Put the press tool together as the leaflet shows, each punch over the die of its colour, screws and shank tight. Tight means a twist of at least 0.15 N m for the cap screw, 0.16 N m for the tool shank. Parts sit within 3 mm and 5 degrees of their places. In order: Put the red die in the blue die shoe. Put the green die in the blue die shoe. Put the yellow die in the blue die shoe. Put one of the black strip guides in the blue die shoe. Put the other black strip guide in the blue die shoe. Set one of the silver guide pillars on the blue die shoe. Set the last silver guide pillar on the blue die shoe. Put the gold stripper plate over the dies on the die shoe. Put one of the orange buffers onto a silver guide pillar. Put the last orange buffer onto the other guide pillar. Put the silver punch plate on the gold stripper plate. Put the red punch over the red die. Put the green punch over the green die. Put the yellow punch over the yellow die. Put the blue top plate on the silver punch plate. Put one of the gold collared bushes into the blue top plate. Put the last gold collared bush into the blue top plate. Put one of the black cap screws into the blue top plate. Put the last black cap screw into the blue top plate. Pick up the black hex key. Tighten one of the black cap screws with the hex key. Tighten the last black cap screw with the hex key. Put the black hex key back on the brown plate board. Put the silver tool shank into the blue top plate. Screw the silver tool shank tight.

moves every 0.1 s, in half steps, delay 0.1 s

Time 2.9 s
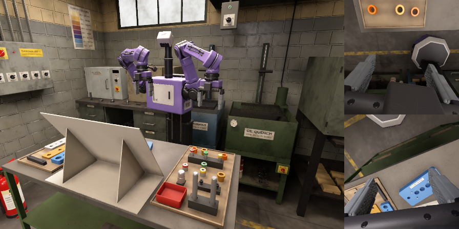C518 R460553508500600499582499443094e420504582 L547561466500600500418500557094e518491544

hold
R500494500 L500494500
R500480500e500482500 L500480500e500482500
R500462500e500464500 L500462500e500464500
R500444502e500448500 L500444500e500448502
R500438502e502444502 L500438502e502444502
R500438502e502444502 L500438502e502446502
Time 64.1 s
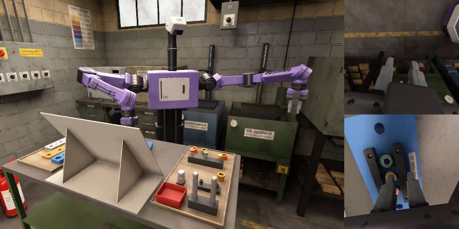C518 R447602462500600499506501600023e381527510 L673578497500600500417500556031e636540571

R510444448502468500500
R510456450502460500500
R508462452500456500500
R508466454500454500500
R508466454500454500500
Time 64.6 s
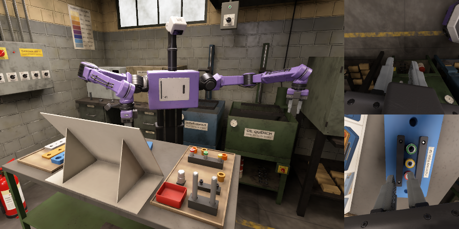C518 R449591452500600500480500598023e386520506 L673578497500600500417500556031e636540571

R508468454500454500500
R508470452500454500500
R508470450500456500500
R506472450500456500500
R508472450498456500500
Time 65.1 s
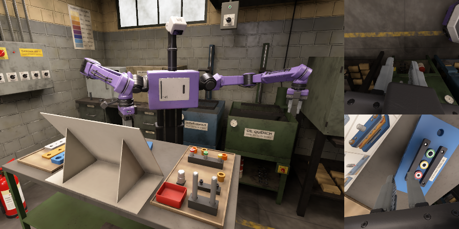C518 R451584441500600501449499586023e393515501 L673578497500600500417500556031e636540571

R508474450498454500500
R508474448500454500500
R508476448500454500500
R508476442500458500500
R510478434498460498500
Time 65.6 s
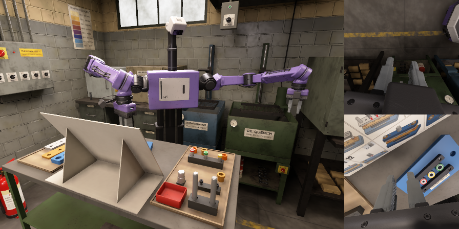C518 R452579430500600500423499564023e400512496 L673578497500600500417500556031e636540571

R510486430500468498500
R510502438
R508512454
R503512474
hold
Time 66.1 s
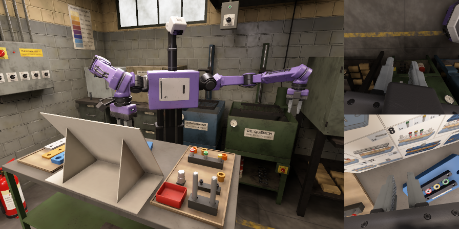C518 R455578418500600501413500550023e410513489 L673578497500600500417500556031e636540571

hold
hold
hold
B500500498
B500500492
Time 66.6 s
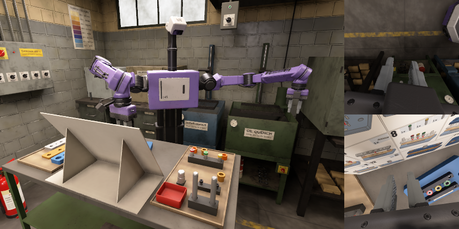C518 R454578417500600500413500550023e411513488 L673578497500600500417500556031e636540571

B501500482
B501500471
R496500500 L496498496 B501500461
B501500452
R496500502 B502500443
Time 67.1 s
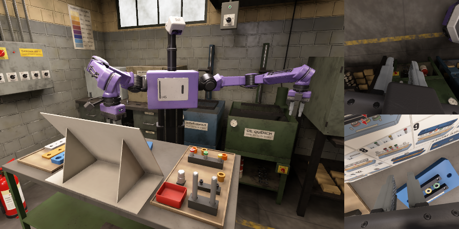C518 R441578421500600500418500557023e405513494 L666578482500600500423500563031e635540561

B502500436
L498500498 B503500429
B503500424
R498500502 B503500419
B502500416
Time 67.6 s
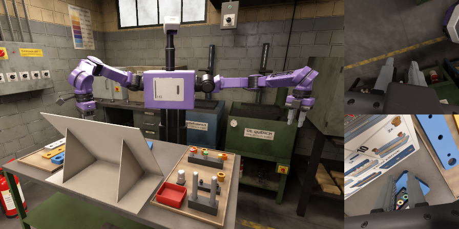C518 R406578439500600500434500575023e389513517 L639578443500600500440500580031e629539529

L498498502 B503500413
B503500412
B503500411
R498500500 B503500412
L500500500 B503500415
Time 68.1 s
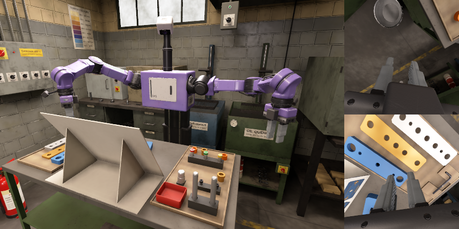C518 R370578472500600500460500591023e377513551 L593578406500600500467500594031e610539491

B503500419
B503500424
R502500500500500502500 B502500429
L502500500 B502500436
B502500444
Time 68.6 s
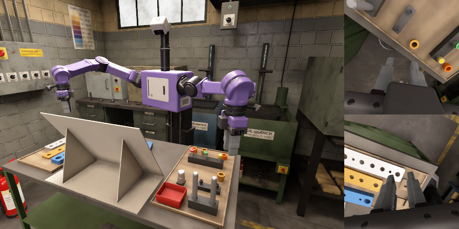C518 R347578509500600500486500599023e375513584 L545578386500600500493500600031e582539463

R502498500 B502500453
R502500498 L502500500 B501500462
L504500500 B501500472
R502498498 B501500482
R502498498 L504500500 B501500491
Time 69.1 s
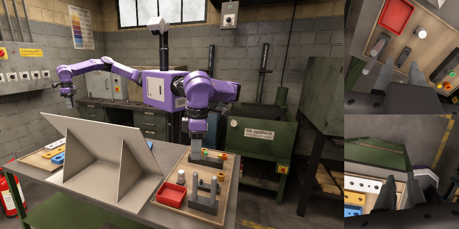C518 R340578530500600500500500600023e379513603 L518578381500600500507500600031e564539450

R502498496 L504500500
hold
R500500498
hold
hold
hold
